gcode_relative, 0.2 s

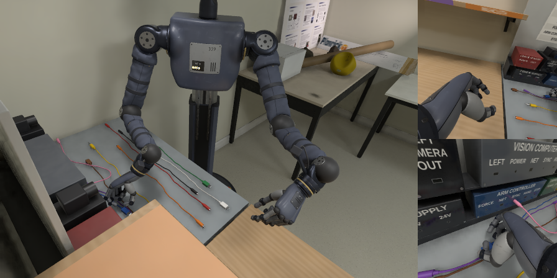R 540 -261 37, 54 4 -84, 7 -100 -1, 10, tips 17 29 106, 17 65 108, 6 43 74, -10 40 66, -21 39 59. L 646 190 204, -21 -67 -71, -96 29 0, 17, tips 15 -24 125, 15 -69 125, 6 -43 74, -10 -40 66, -21 -39 60. Base. Camera 1110 37 786, -81 0 -59, -4 100 6

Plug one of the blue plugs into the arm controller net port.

T1 G91 G1 X-1.5 Y1.8 Z0.3 A0.0 B-0.3 C7.0 S12.9
T1 M100 (index) 0.0 1.4 0.0
T2 G91 G1 X0.0 Y0.0 Z0.0 A0.0 B0.0 C0.0 S16.9
